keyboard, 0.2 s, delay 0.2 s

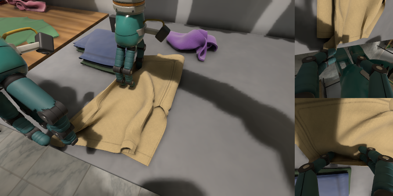R -36 229 276, -2 100 -2, -34 -3 -94, 61, tips 0 -32 145, 12 43 146, -12 48 146. L -138 181 73, 33 88 -34, 86 -43 -27, 39, tips 0 29 146, 12 -27 147, -12 -27 146. Base. Head 20 52. Camera 1026, 0 79 62, 100 0 0

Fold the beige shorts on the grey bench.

R> x11 L> a3 r1 s4 k2 l1
